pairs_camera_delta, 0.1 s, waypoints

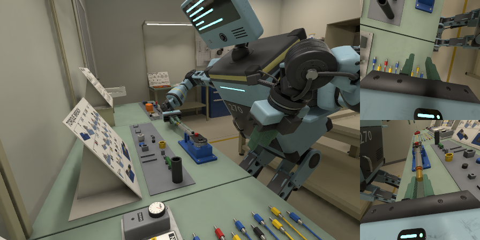R -16 20 1039, 34 46 -82, -94 15 -31, 16. L 197 57 454, -11 73 67, 94 -15 31, 30. Base. Camera 368, -6 -96 -28

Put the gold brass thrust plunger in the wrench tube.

R: position x=+4 y=+3 z=-10 grip=-6 | L: position x=+0 y=+0 z=+0 rotation rx=+0.3 ry=-0.1 rz=-0.1 | base forward=+0 left=+0 turn_left=+0.0
